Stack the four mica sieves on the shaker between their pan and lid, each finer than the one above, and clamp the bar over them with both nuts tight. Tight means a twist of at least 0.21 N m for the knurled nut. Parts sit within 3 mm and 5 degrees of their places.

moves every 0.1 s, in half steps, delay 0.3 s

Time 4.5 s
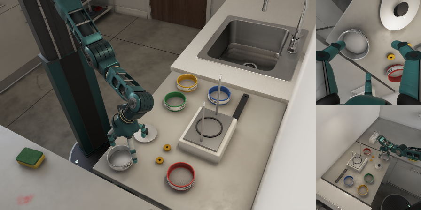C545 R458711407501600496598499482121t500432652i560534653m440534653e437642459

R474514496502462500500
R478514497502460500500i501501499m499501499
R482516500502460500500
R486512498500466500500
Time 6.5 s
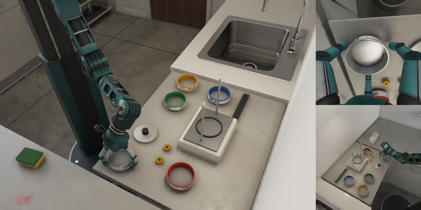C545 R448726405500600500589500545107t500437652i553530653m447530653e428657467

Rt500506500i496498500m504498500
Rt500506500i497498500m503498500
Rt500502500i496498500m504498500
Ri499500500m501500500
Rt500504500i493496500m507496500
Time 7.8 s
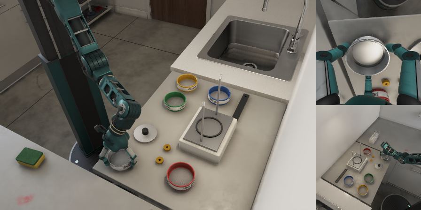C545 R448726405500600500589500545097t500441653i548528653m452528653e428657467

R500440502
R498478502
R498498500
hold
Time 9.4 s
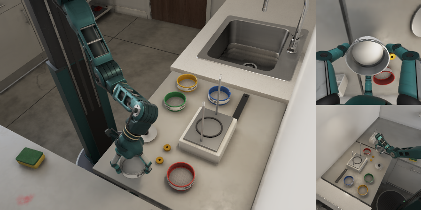C545 R467712384500600501589500545097t500441653i548528653m452528653e445658448

hold
hold
hold
R508502499
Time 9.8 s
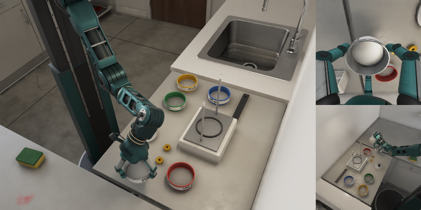C545 R467711383500600500589500545097t500441653i548528653m452528653e447658446

R518494519500496500500
R530484544500490500500
R547478567498484500500
R560474577498480500500
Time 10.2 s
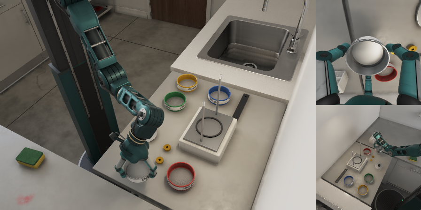C545 R468711383500600500589500545097t500441653i548528653m452528653e447658446

R570474582498476500500
R574474583498474500500
R575476583498472500500i487492499m513491499
R575476583500470500500i487492499m513491499
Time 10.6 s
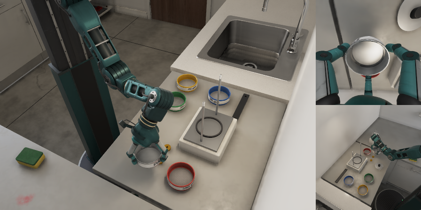C545 R479707397500600499583500556097t500441653i548528653m452528653e450662454

R580478580498470502500i487492499m513491499
R584480576498468502500i487492499m513491499
R589484573498468502500i487492499m513491499
R594488567500468502500i487492499m513491499
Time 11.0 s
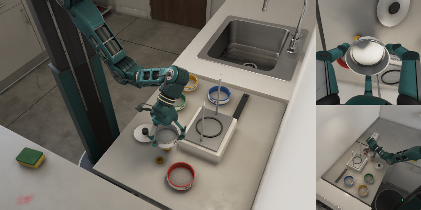C545 R495702414500600497570502572097t500441653i548528653m452528653e455665464

R597492560500466502500i487492499m513491499
R596492551500464502500i487492499m513491499
R590494536500464502500i487491499m513491499
R580498519502462500500i487491499m513490499
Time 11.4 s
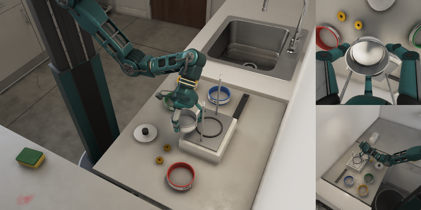C545 R514699428499600495551504586097t500441653i548528653m452528653e465662472

R563506500504460499500i487491499m513490499
R543512484505460497500i487492499m513490499
R522516475505462497500i487492499m513490499
R508518473505462497500i487491499m513490499
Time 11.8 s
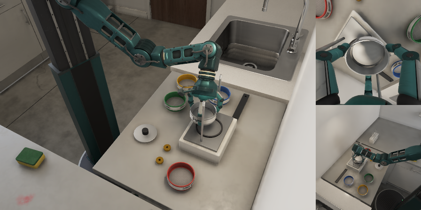C545 R534699435498600496522504597097t500441653i548528653m452528653e476652475

R501520480504462499500i487491499m513490499
R498518486502466500500i487491499m513490499
R497510492500480500500i487491499m513490499
Ri487491499m513490499
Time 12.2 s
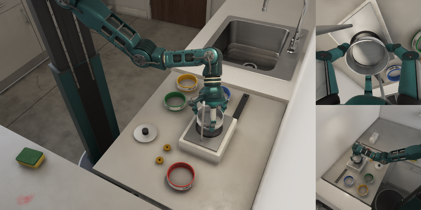C545 R537702431500600499498501600097t500441653i548528653m452528653e476652473

R500498500500498498500i487491499m513490499
Ri488491499m513490499
Ri488491499m513490499
Ri488491499m513490499
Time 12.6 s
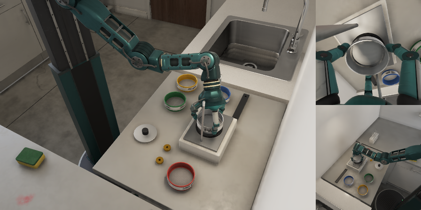C545 R537704429500600500485500599097t500441653i548528653m452528653e473654472

Ri487491499m513490499
R500502500i488491499m513490499
R498506500i488491499m513490499
R498508502i488491499m513490499
R498510502i488491499m513490499
R500510500i488491499m513490499
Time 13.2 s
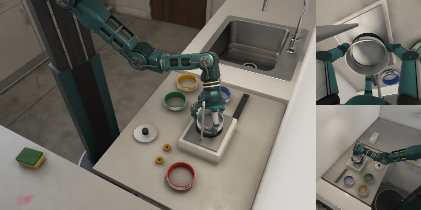C545 R537705429500600500485500599097t500441653i548528653m452528653e473654472

R500510500i488491499m513490499
R500510500i488491499m513490499
R500510500i488491499m512490499
R500508500i487491499m512489499
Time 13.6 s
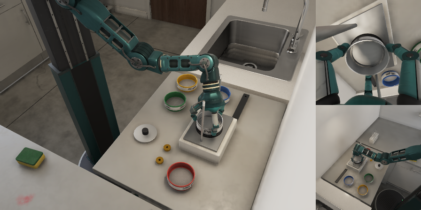C545 R536707429500600500485500599097t500441653i548528653m452528653e473655472

R500508500i487491499m512489499
Ri487491499m512489499
R502500498500500500500i487491499m512489499
R502496498500500500500i487491499m512489499
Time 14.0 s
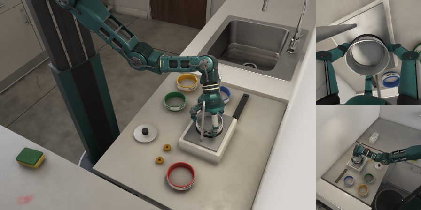C545 R536708429501600499485501599097t500441653i548528653m452528653e472655472

R500496500i487491499m512489499
Ri487491499m512489499
Ri488491499m512489499
Ri488491499m512489499
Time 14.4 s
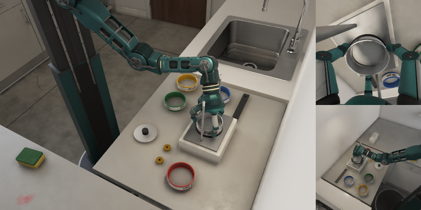C545 R536708429500600500485500599097t500441653i548528653m452528653e472655472

R500500500t500509500i490493499m510491499
Rt500503500i496497500m504497500
Rt500499500i501500500m499500500
R500498500502500502500t500499500m499501500
Rt500498500i501501500m499501500
R500488500500500500500t500498500i502501500m498501500
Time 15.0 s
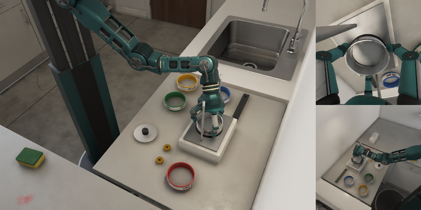C545 R536708429501600500485501599097t500441653i548528653m451528653e472655472

R498478500t500495500i505503500m495503500
R493462491501496496500t500495500i507504500m493504500
R486448482501492492500t500501500i502501500m498501500
R474450482499484492500t500498500i504502500m496502500
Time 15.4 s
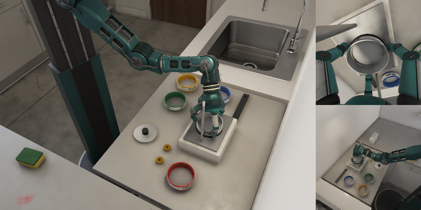C545 R537707429500600500485500599102t500438653i550529653m450529653e473655472

R462460495495476493500t500500499i501501500m499500500
R457474518494472497500t500497500i504502500m497502500
R462482545496472499500i502501500m499501500
R468494568497476504500t500498500i502501499m498501499
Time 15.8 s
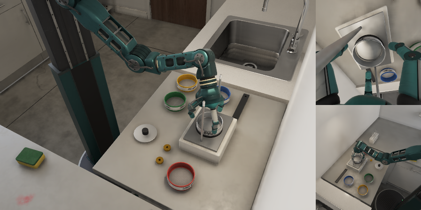C545 R534698427505600500479501598111t500436653i555532653m445532653e469657471

R474504585497482504500i502501500m498501500
R477514596499488504500t500499500
R480518604501494504500t500499500i501501500
R483522609503502506500t500498500
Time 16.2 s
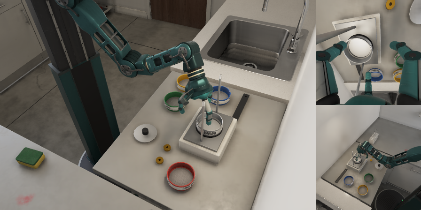C545 R526694435506600497460505592117t500433653i558533653m442533653e461666476

R487526611503506505500t500499500
R491532612503508505500i501500500
R495534610503510505500
R497536611504512503500
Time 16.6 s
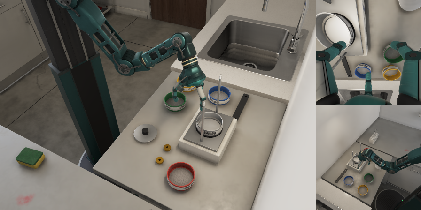C545 R522697456504600497456504590120t500432652i559534653m441534653e455671486

R497538609502514502500
R497538609502516502500
R500536607502516502500
R501534599502514500500
